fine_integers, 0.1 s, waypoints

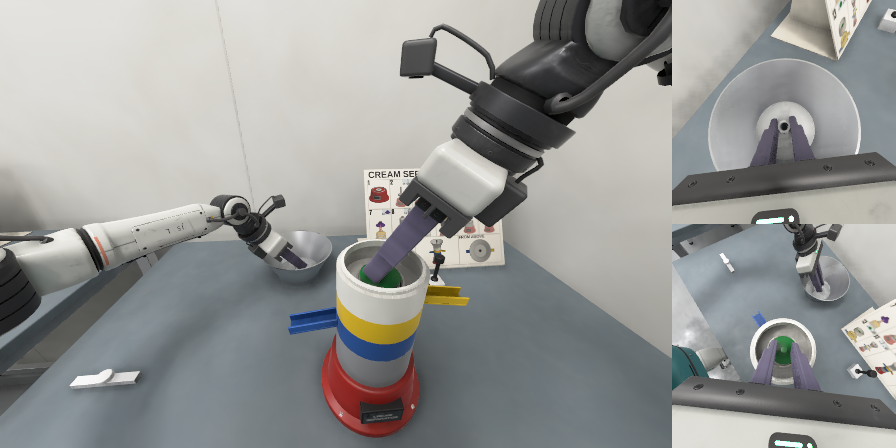R 389 -75 1032, 29 35 -89, 77 -64 0, 26. L 684 76 812, 37 -44 -82, -77 -64 0, 21. Base. Camera 161 -5 1209, 89 -5 -46, -5 -100 0
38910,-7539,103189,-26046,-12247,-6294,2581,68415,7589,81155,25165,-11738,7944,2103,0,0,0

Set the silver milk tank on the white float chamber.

38901,-7526,103280,-26105,-12078,-6336,2581,68426,7592,81139,25128,-11809,7935,985,-18,5,-2
